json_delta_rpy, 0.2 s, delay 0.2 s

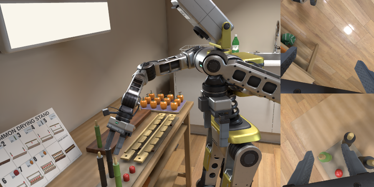R 546 144 975, 46 33 -82, 59 -81 0, 52. L 220 400 1131, 0 0 -100, 0 100 0, 110. Base. Camera 477 1035 1489, -7 -95 -31, -99 10 -9

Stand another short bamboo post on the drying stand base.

{"right": {"position": {"x": 0.1, "y": 0.6, "z": -0.1}, "rotation": {"roll": 0.1, "pitch": -0.1, "yaw": 0.3}}}
